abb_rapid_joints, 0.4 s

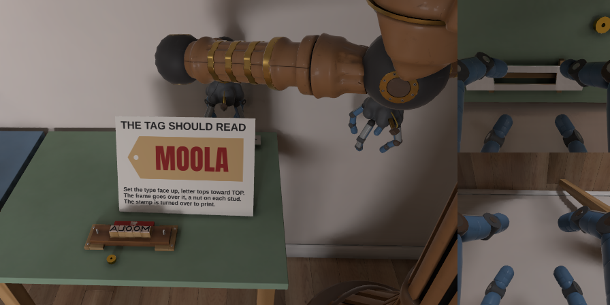R joints 87 54 -134 142 28 -92 59, 366 -210 98, 16 2 -99, 98 13 16, 90, tips 0 -55 179, 54 0 179, 0 55 179, -54 0 179. L joints 27 80 -112 80 82 -67 -26, 739 116 104, 2 2 -100, -11 99 2, 96, tips 0 58 179, 57 0 179, 0 -58 179, -57 0 179. Torso joints 523. Base. Camera -194 789 973, 61 -45 -66, -61 -79 -3
T_ROB_R: MoveAbsJ [86.7,54.4,-134.0,142.0,27.7,-91.5,58.8], vmax, fine, tool0;
T_ROB_R: g_MoveTo 90.3;
T_ROB_R: Set_thumb [0.0,-55.2,179.2];
T_ROB_R: Set_index [54.4,-0.1,178.8];
T_ROB_R: Set_middle [0.0,54.7,178.7];
T_ROB_R: Set_ring [-54.2,-0.1,178.8];
T_ROB_L: MoveAbsJ [26.7,80.1,-112.2,80.2,81.6,-67.0,-26.1], vmax, fine, tool0;
T_ROB_L: g_MoveTo 95.5;
T_ROB_L: Set_thumb [0.0,57.6,178.9];
T_ROB_L: Set_index [57.3,0.0,178.8];
T_ROB_L: Set_middle [-0.3,-57.5,178.9];
T_ROB_L: Set_ring [-57.4,0.1,178.8];
Set_torso [522.6];
Set_base [0.0,0.0,0.0];

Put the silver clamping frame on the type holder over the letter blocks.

T_ROB_R: g_MoveTo 90.4;
T_ROB_R: Set_index [54.8,-0.1,178.8];
T_ROB_R: Set_middle [0.0,55.1,178.8];
T_ROB_R: Set_ring [-54.6,-0.1,178.8];
T_ROB_L: MoveAbsJ [24.0,76.5,-112.6,75.2,81.5,-65.0,-28.7], vmax, fine, tool0;
T_ROB_L: g_MoveTo 95.8;
T_ROB_L: Set_index [57.7,0.0,178.8];
T_ROB_L: Set_middle [-0.3,-57.9,178.9];
T_ROB_L: Set_ring [-57.8,0.1,178.9];
Set_base [-0.1,0.0,0.0];
